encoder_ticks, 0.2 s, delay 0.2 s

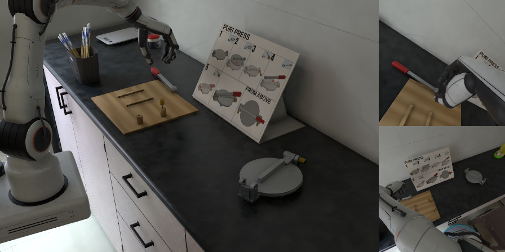R joints -45 17 90 -48 57 44, 578 414 143, 0 -1 -100, 100 5 0, 34, tips 21 39 177, 30 94 178, 6 94 178, -18 95 172, -39 98 155. Torso joints 425. Base. Camera 107 -1233 798, 29 82 -49, 93 -36 -6
1535,2247,3072,1502,2696,2544,34,21,39,177,30,94,178,6,94,178,-18,95,172,-39,98,155,425,0,0,2048

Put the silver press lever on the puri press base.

1501,2393,2899,1480,2744,2558,34,21,39,176,30,94,178,6,95,178,-18,94,172,-39,98,155,425,0,0,2048
